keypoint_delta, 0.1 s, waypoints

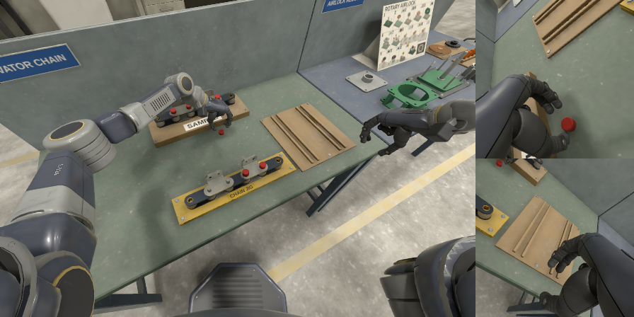R 369 393 326, 0 100 0, -43 0 90, 37, tips 15 21 124, 23 72 125, 6 73 125, -10 40 66, -22 39 59. L -70 543 549, 0 100 0, -88 0 -48, 36, tips 14 -22 124, 24 -73 125, 6 -73 125, -10 -41 66, -22 -39 59. Base. Head 0 54. Camera 1435, 0 81 58, 100 0 0

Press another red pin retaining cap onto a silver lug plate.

R500500501498501503502501495t500500500i500501500m500500500r500500500l501500500 L500524500496500498504500502t500499500i500500500m500500500r500500500l500500500 B500500500 E503498
